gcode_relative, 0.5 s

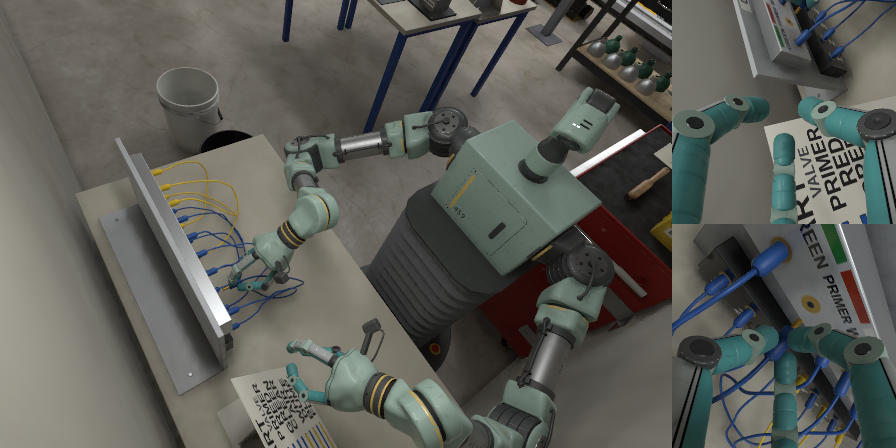R 631 -177 195, 74 -1 -67, 32 -87 37, 12, tips 0 -14 146, 11 6 144, -13 9 147. L 631 51 327, 34 -76 -56, -88 -5 -47, 26, tips 0 21 147, 18 -11 147, -19 -10 147. Base. Camera 790 150 1018, -44 -35 -83, -81 55 20

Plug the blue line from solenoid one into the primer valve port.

T1 G91 G1 X8.1 Y0.4 Z1.0 A-0.1 B0.9 C1.7 S0.0
T2 G91 G1 X0.0 Y0.0 Z0.0 A0.0 B0.0 C0.0 S26.2
